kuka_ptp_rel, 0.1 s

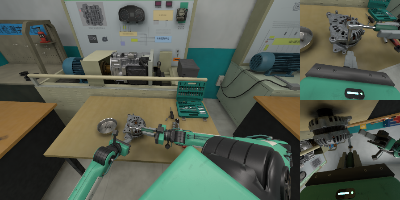R joints -32 56 -4 117 16 15 27, 464 -331 151, 84 54 -6, -54 84 0, 21. L joints 29 2 -61 93 -150 49 -4, 507 -232 98, 32 -76 -57, -92 -39 0, 0. Torso joints 680. Camera 117 -60 734, 59 -52 -62, -67 -75 0

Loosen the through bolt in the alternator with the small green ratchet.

R: PTP_REL {A1 -0.44, A2 -6.16, A3 1.35, A4 1.99, A5 -1.45, A6 -4.08, A7 -2.90}
R: GRIP(0.0)
